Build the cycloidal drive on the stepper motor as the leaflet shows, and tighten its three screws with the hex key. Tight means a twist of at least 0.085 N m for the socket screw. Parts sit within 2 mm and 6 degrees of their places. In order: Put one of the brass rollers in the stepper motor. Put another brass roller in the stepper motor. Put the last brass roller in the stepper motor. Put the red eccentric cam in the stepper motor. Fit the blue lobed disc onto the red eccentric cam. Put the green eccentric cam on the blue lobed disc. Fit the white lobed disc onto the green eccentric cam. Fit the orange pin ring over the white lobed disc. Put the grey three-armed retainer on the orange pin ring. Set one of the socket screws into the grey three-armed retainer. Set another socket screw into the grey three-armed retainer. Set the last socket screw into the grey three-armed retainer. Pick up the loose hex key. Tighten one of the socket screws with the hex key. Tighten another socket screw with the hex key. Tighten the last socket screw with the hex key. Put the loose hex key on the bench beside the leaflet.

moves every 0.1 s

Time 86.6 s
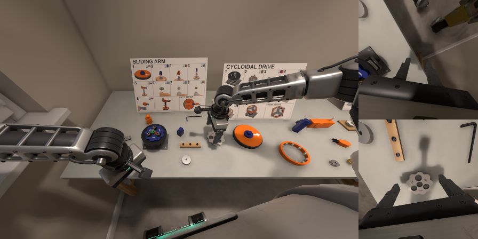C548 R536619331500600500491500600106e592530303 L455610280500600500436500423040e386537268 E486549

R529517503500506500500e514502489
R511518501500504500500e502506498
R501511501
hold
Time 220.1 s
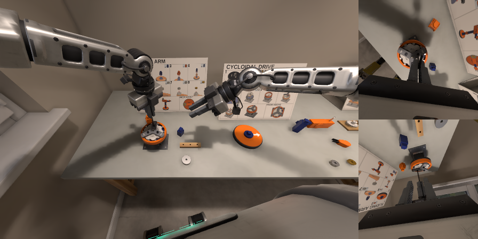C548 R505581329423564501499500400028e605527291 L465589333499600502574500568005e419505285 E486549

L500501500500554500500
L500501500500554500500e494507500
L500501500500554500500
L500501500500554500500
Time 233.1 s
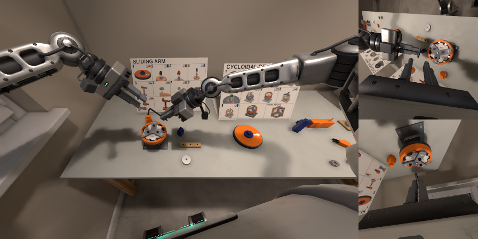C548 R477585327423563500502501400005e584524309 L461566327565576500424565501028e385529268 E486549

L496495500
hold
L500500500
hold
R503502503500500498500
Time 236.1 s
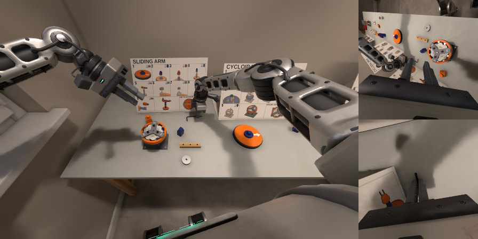C548 R522630369500600498506498400005e554539317 L460564327565576500424565501028e385528267 E486549

R500500500500500500525
hold
hold
hold
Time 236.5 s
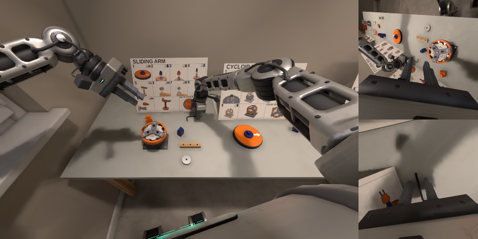C548 R522630369500600499506499400030e554539317 L460564327565576500424565501028e385528267 E486549

R500497500
R500492500
R500483500
R500475500
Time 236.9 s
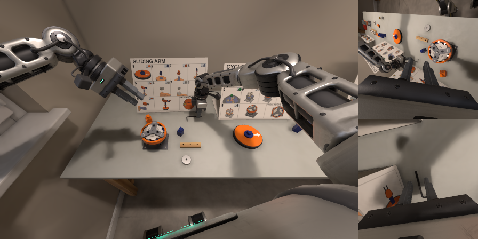C548 R521625369500600499506499400030e556536317 L460564327565576500424565501028e385528267 E486549

R500469500
R500468500
R500472500
R500480500
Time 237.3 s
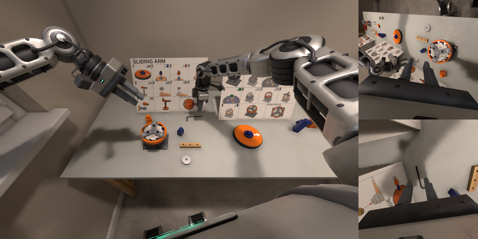C548 R522612369500600499506499400030e560527317 L460564327565576500424565501028e385528267 E486549

R500488500
hold
hold
hold
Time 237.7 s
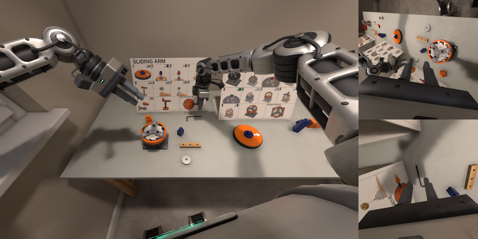C548 R522610369500600499506499400030e561526317 L460564327565576500424565501028e385528267 E486549

hold
hold
hold
hold
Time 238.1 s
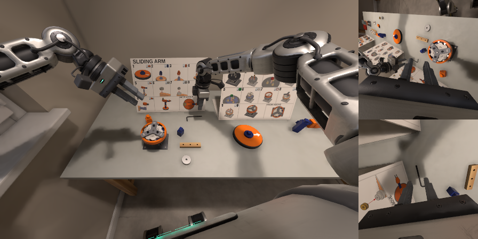C548 R522610369500600498506498400030e561526317 L460564327565576500424565501028e385528267 E486549

hold
hold
hold
hold
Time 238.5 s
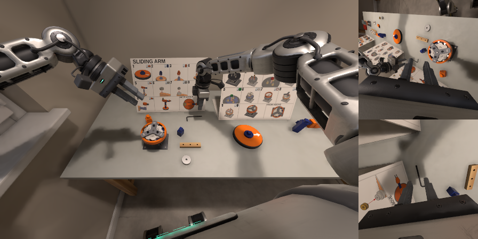C548 R522610369500600498506498400030e561526317 L460564327565576500424565501028e385528267 E486549

done
